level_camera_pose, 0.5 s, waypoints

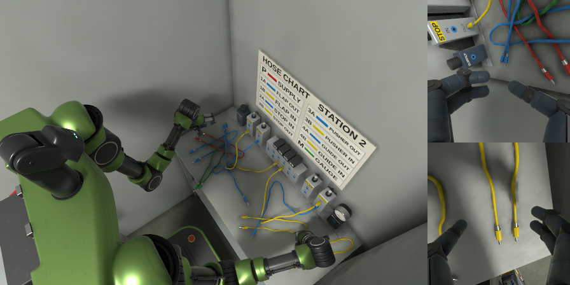R 251 1227 202, 3 99 -13, 27 -13 -95, 94, tips 0 -57 146, 12 55 146, -12 54 146. L -134 1126 810, 53 77 35, -79 60 -10, 23, tips 0 21 130, 12 -20 130, -12 -20 131. Base. Camera 1277, -8 85 52, 100 10 0
R563807300503599487527487405094t500500500i500500500m500500500 L467781453553577535421560490023t500500500i500500500m500500500 B500500500

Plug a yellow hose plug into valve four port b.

R562816300503599488526488404050t500524483i500476484m500476484 L467781453554577535421560490023t500499500
